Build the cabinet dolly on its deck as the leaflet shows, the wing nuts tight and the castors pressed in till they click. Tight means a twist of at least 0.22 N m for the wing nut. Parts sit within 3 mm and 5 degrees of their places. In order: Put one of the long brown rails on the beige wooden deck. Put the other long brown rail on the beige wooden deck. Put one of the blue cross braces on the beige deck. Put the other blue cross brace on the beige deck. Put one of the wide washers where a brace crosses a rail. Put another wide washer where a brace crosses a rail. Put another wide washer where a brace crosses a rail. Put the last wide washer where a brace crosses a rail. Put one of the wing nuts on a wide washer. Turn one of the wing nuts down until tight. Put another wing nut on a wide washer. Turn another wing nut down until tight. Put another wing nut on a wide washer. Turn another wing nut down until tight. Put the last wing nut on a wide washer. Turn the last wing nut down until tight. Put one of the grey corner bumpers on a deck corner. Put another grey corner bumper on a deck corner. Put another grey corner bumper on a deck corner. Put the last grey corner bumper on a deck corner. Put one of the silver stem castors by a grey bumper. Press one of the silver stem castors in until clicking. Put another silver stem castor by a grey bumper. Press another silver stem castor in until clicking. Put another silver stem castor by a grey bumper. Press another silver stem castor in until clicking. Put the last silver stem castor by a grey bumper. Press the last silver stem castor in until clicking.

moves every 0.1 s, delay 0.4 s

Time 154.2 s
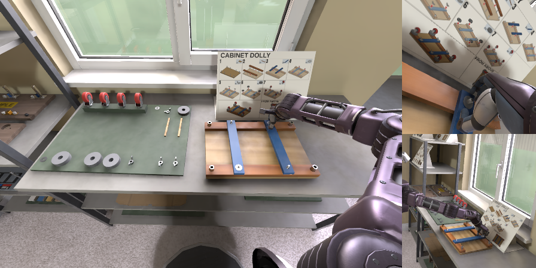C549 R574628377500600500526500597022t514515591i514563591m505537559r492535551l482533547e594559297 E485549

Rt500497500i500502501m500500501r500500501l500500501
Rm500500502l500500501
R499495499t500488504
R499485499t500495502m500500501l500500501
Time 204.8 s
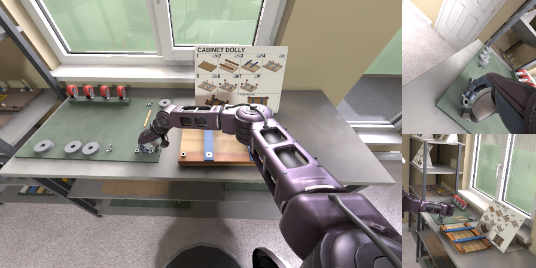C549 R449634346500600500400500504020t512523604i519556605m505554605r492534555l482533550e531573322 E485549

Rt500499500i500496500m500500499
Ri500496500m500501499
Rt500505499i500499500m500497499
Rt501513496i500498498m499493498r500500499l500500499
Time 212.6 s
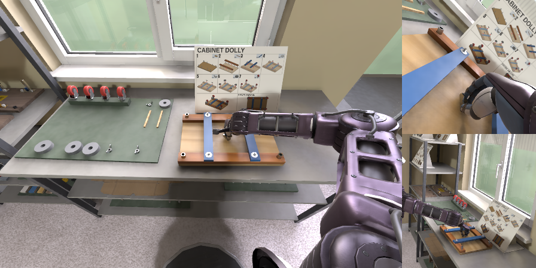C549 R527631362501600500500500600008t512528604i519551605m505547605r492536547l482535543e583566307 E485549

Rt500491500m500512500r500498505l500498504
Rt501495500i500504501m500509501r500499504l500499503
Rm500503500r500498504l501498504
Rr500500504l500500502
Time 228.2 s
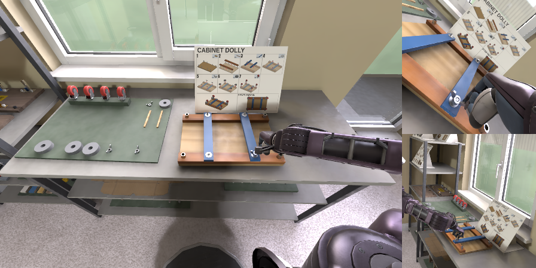C549 R553621335500600500501500600000t518537567i514541605m505537563r491534556l481533550e607557275 E485549

R483501503i501493498
R483501508i501496499
R486501512
R490500514i500499500
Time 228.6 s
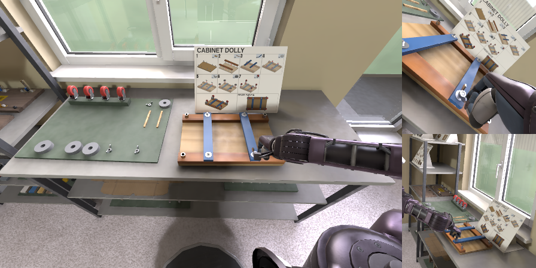C549 R549621331500600500501500600000t518537567i514545606m505537563r491534556l481533550e606558277 E485549

R496500516i499502501
R503499514i499503501
R507499511
R511499507
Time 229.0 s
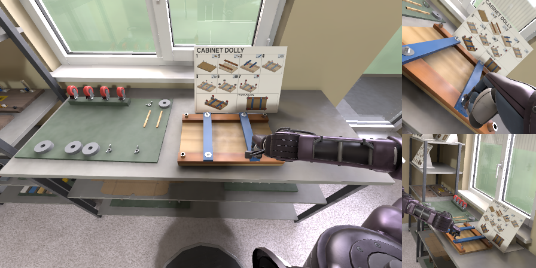C549 R544622334500600500501500600000t518537567i515537603m505537563r491534556l481533550e603560284 E485549

R513499502i499503501
R514499496
R513500491i499504501
R509500488i499504501
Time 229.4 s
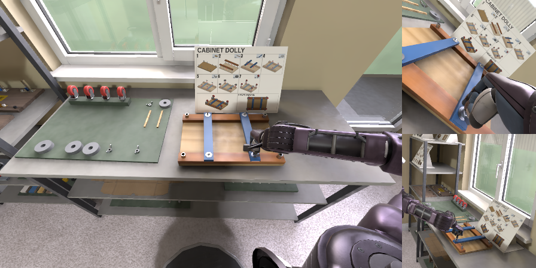C549 R546622339500600500500500600000t518537567i515537604m505537563r491534556l481533550e604559283 E485549

R505500486
R502500490
hold
hold
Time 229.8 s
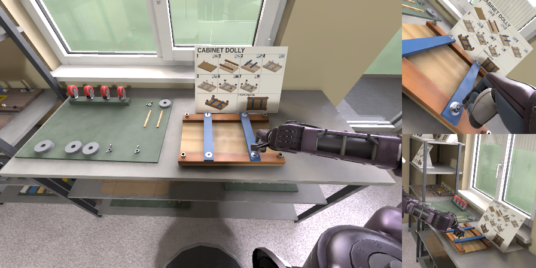C549 R551621338500600500500500600000t518537567i514540605m505537563r491534556l481533550e606558278 E485549

Ri500499500
R499500497
R499500493i500499500
R498500489i500498499
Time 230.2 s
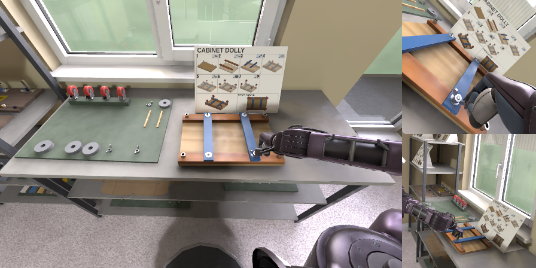C549 R552621335500600500500500600000t518537567i514542605m505537563r491534556l481533550e607557276 E485549

R494500488
R489500491
R485501496i500497499
R483501501
R484501506i500499500
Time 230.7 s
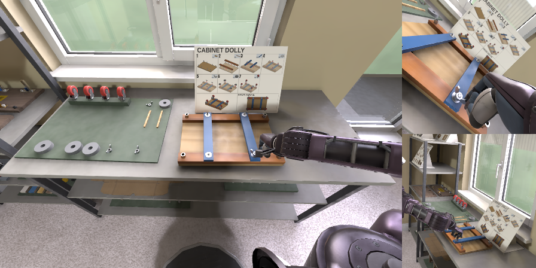C549 R552621332500600500501500600000t518537567i514544606m505537563r491534556l481533550e607557275 E485549

R486500510i500499500e493501516
R489500513i500499500
R494500515i500501500
R501500514
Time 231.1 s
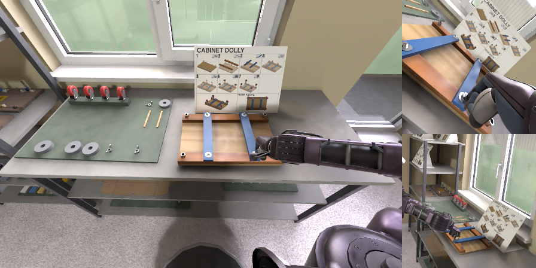C549 R547622332500600500501500600000t518537567i514540604m505537563r491534556l481533550e605559280 E485549

R506499512i499505502
R510499508i499507503
R512499503
R514499498
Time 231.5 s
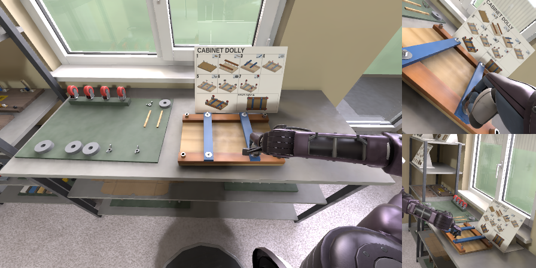C549 R544622337500600500500500600000t518537567i515535602m505537563r491534556l481533550e603559285 E485549

R514500493i499504501
R511500489i499504501
R508500486
R503500485i499503501
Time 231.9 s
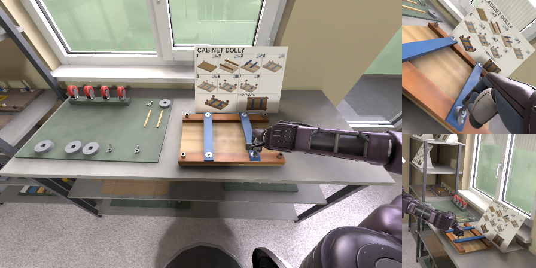C549 R548622339500600500500500600000t518537567i515539604m505537563r491534556l481533550e605558281 E485549

R498500485i499501500
R493500487
R489500490i500496499
R486501495i501493498
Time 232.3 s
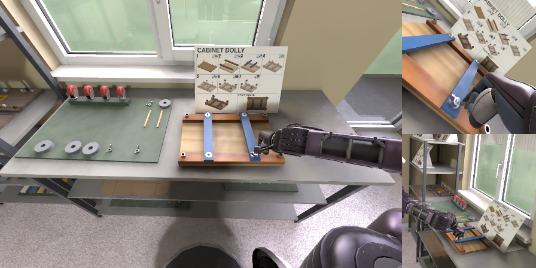C549 R553622335500600500500500600000t518537567i514542605m505537563r491534556l481533550e607557276 E485549

R484501500i501492498
R483501506i501494498
R484501510
R487500513
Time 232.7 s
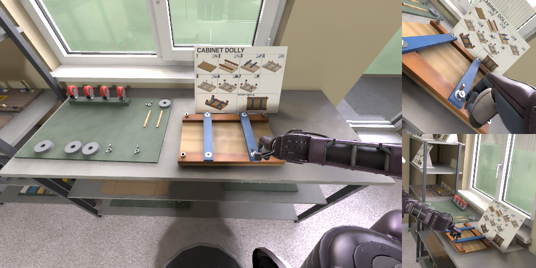C549 R550622331500600500501500600000t518537567i513547606m505537563r491534556l481533550e606557277 E485549

R493500515i499503501
R500500515
R505499513i499505502
R509499509
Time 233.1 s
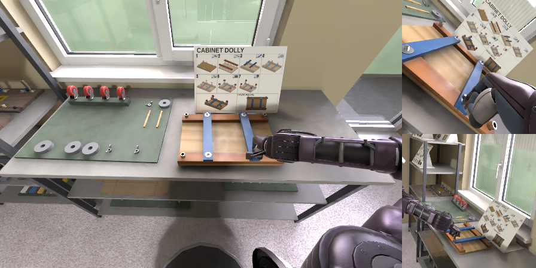C549 R545622334500600500501500600000t518537568i515536603m505537563r491534556l481533550e603559283 E485549

R512499504i499503501
R514499499i499504501
R514499494
R511500490
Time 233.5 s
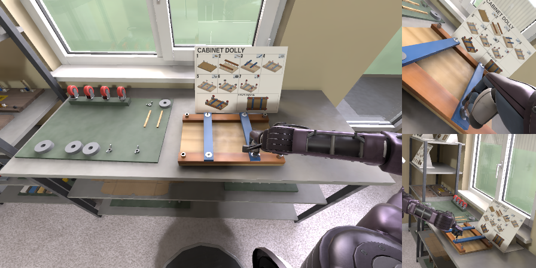C549 R545622339500600500500500600000t518537568i515538604m505537563r491534556l481533550e603559284 E485549

R508500487i499504501
R503500486i499504501
R499500486i499501501
R498500490i500497499
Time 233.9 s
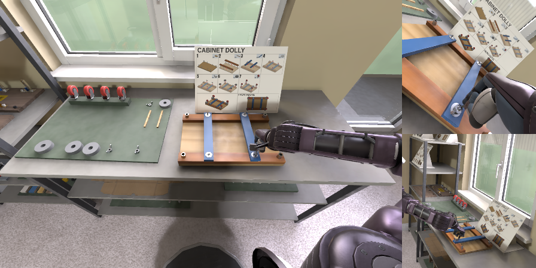C549 R551622338500600500500500600000t518537567i514542605m505537563r491534556l481533550e606558279 E485549

R498498494
R499490497
R499482497i501494499
R498484497i501493498
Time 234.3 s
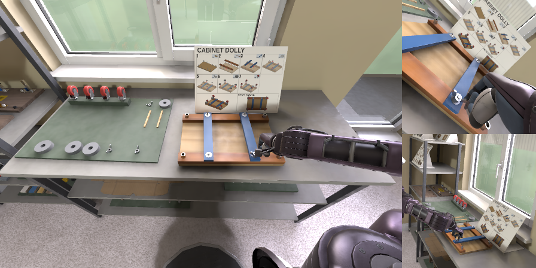C549 R552622334500600501501499600000t518537567i513551607m505537563r491534556l481533550e607557276 E485549

R498492497i501492498
R499498500i501497499
hold
hold
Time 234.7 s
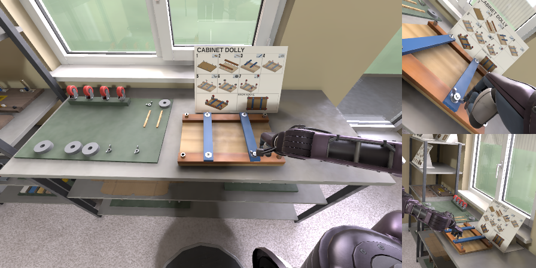C549 R552617333500600500501500600000t518537567i514543606m505537563r491534556l481533550e608556274 E485549

hold
Rt500500501i499503501
Rt499499513i499514503m500500508
Rt497486531i500530504m499508526
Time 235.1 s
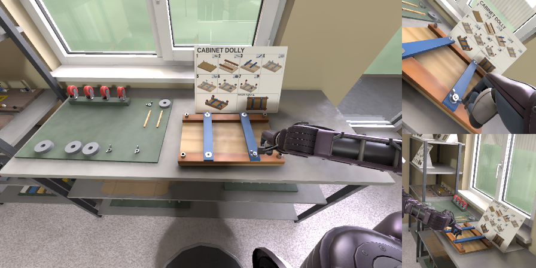C549 R552616333500600500500500600000t518537567i515540604m505537563r491534556l481533550e608556274 E485549

Rt496463535i502537501m499532539l501500500
Rt496457524i505532498m500545534
Rt498464508i505523496m501541517
Rt499482499i504513497m501525503
Rt500493498m501513499
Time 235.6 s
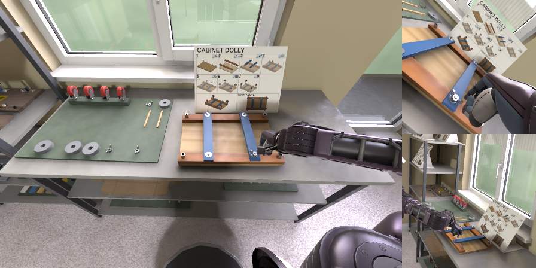C549 R552616333500600500500500600016t515526596i514566608m504544588r491534556l481533550e608556274 E485549

Rm500507500
hold
hold
R498500501500483500500t499505501i500497501m500496500
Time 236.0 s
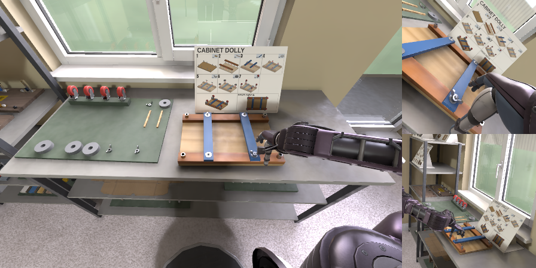C549 R552616333500600500500500600081t513491604i520589604m505586605r491534555l482533550e608556274 E485549

R497501501500465500500t499517501i500488501m500488500
R497501501500456500500m500488500
R497501501500455500500t500513500i500489500m500488500
R496500502500455500500t500513500i500490500m500488500
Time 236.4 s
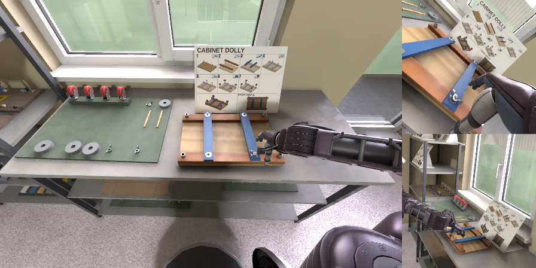C549 R552616333500600500492500600081t513491603i520589604m505589605r491534555l482533550e608555273 E485549

R496500503500456501500t500515500i500489500m500488500
R496501503500456501500t500515500i500489500m500488500
R496501503500454501500t500505500i500489500m500488500
R495500502500451501500t500503500i500489500m500490500
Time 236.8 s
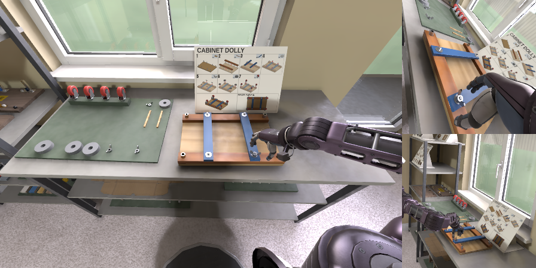C549 R551617333501600499435501576053t512508604i520574606m505574605r491534555l482533550e609554270 E485549

R495500502500451501500t500502500i500494500m500495500e485506533
R495500501501454500500t500502499i500498499m500498499e483504533
R496500502501458500500t502515496i499493498m500493497r500500498l500500499
R497503501500466500500t501505499i500496499m500497499r500501500l501500500
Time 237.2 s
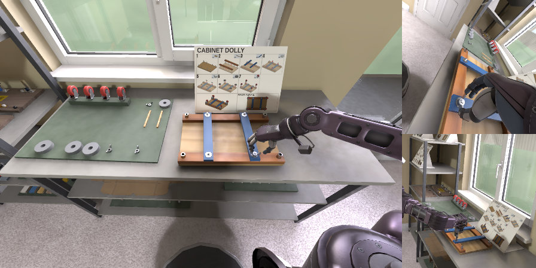C549 R549617334500600500402500521027t512520604i520560606m505559605r491534555l482533550e606557278 E485549

R497506500500476500500t501514496i499491498m500492498r500501498l501501498
R498510500500485499500t499493502i500503501m500503502r500500501l500500501
R499514500i500503501
R500514500
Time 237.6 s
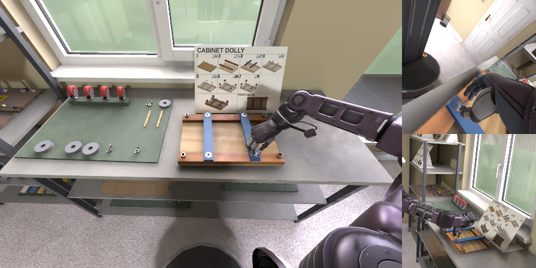C549 R548618335499600500407499463011t513530602i519553604m505553603r491534554l482533549e599559290 E485549

R502513500m501508505
Rm501511507
Rm501513509
Rm501514510
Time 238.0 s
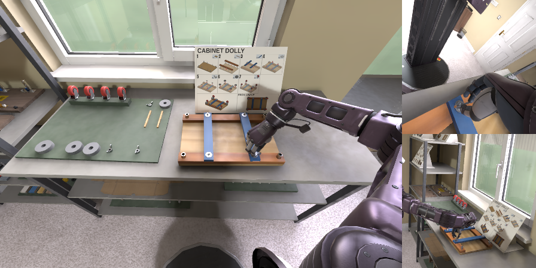C549 R548621336499600500413499450015t512524604i519555605m505548599r492534555l482533550e597561295 E485549

R502507501m501515510
R502502501m501517511
R501498500m501518510
R500495500m501518508
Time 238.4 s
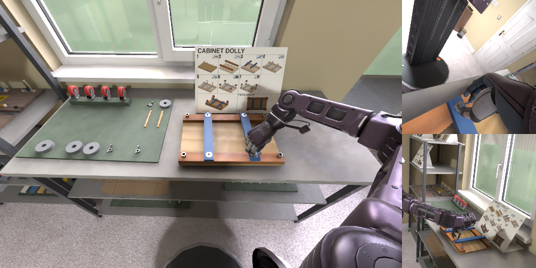C549 R548621336498600501413499450016t512523604i519555605m505549599r492534555l482533550e597561294 E485549

R499495499m501517506
Rm501515504
Rm500497498
R499499499500500500500m499489496
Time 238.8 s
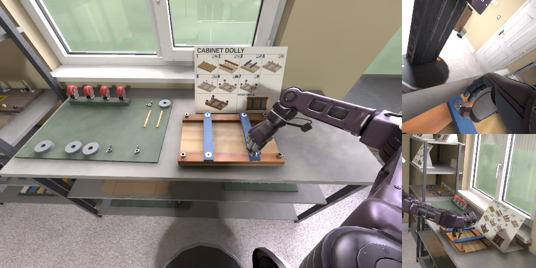C549 R548618336499600500413499451019t512523604i519555605m505555606r492534555l482533550e597560293 E485549

Rm499488495
R499500500500506500500
R499500500500517500500
R500500499500524500500
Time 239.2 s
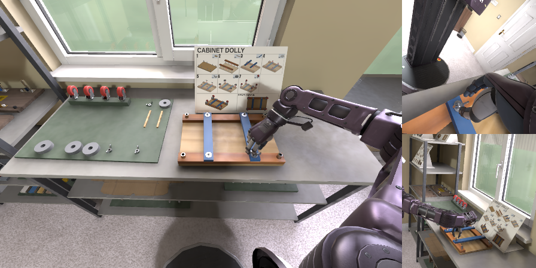C549 R548618335500600500413500451023t512523604i519555605m506563608r492534555l482533550e597560293 E485549

R500499499500523500500
R499499499500521500500
R499499500500519500500
R499500500501519500500
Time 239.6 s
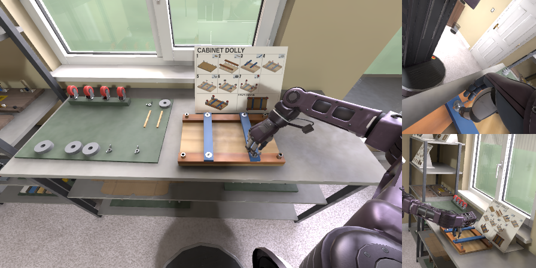C549 R548618335500600500405500468020t512523604i519555605m505556605r492534555l482533550e600559289 E485549

R499500499501518500500
R499499499500518500500
R499499500500517500500
R499500500500517500500
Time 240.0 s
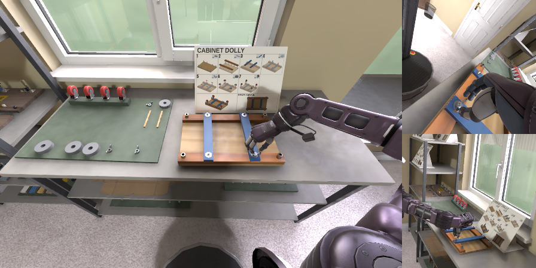C549 R548618335500600500400500497020t512523604i519555605m505556605r492534555l482533550e603558284 E485549

R499500499500517500500
R499500499500517500500
R499500499500517500500
R499500500500517500500
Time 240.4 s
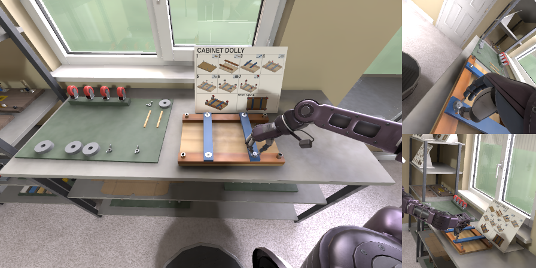C549 R548618335500600500402500522020t512523604i519555605m505556605r492534555l482533550e606557279 E485549

R499500500501517500500
R499500500501518500500
R499500499500518500500
R499500499499520500500
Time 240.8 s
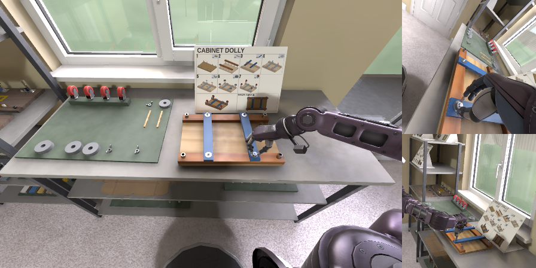C549 R548618335500600500411500545020t512523604i519555605m505556605r492534555l482533550e607556276 E485549

R499500499500523500500
R499502500500525500500
R499505500500523500500
R499510500500517500500
